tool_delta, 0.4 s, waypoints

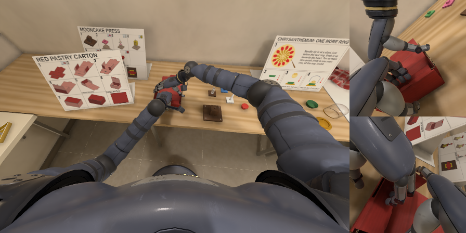R -30 561 473, -2 100 0, -98 -2 19, 96, tips 15 -37 106, 26 140 100, 4 146 109, -17 142 101, -31 124 85. L -36 561 404, 4 98 21, -16 22 -96, 47, tips 15 -16 124, 21 -77 125, 4 -78 125, -12 -78 122, -27 -81 109. Base. Camera 614, 0 87 50, 100 0 0

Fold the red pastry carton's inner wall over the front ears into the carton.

R500500502501500500500t500500500i500500500m500495503r499499500l500500500 L500503503498500500498i500501500m500502500r500500500l500500500 B500500500
